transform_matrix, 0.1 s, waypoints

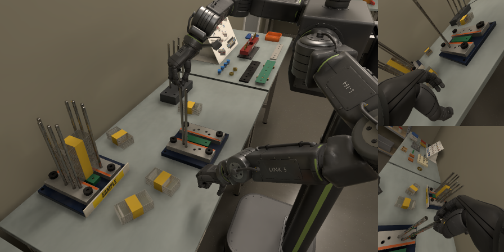R 438 221 297, -1 0 -100, 59 81 -1, 0, tips 13 32 104, 21 45 105, 6 44 105, -9 36 47, -19 35 42. L 248 400 73, 0 0 -100, -96 27 0, 43, tips 13 -11 104, 20 -67 105, 5 -67 105, -8 -34 55, -18 -33 50. Base. Camera 103 882 691, 33 -72 -61, -91 -42 1
right matrix: -0.808 0.589 -0.009 0.438 0.589 0.808 0.000 0.221 0.007 -0.005 -1.000 0.297; gripper: 0.000; thumb: 0.013 0.032 0.104; index: 0.021 0.045 0.105; middle: 0.006 0.044 0.105; ring: -0.009 0.036 0.047; little: -0.019 0.035 0.042
left matrix: -0.273 -0.962 0.004 0.248 -0.962 0.273 -0.002 0.400 0.001 -0.005 -1.000 0.073; gripper: 0.043; thumb: 0.013 -0.011 0.104; index: 0.020 -0.067 0.105; middle: 0.005 -0.067 0.105; ring: -0.008 -0.034 0.055; little: -0.018 -0.033 0.050
base: 0.000 0.000 0.000

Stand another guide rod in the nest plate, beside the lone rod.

right matrix: -0.808 0.590 -0.009 0.438 0.590 0.808 0.000 0.221 0.008 -0.005 -1.000 0.289; thumb: 0.015 0.041 0.100; index: 0.019 0.038 0.102; middle: 0.005 0.042 0.103; ring: -0.008 0.035 0.048; little: -0.018 0.034 0.043
left matrix: -0.273 -0.962 0.004 0.248 -0.962 0.273 -0.002 0.400 0.001 -0.004 -1.000 0.073; gripper: 0.042; ring: -0.008 -0.034 0.054; little: -0.018 -0.033 0.049
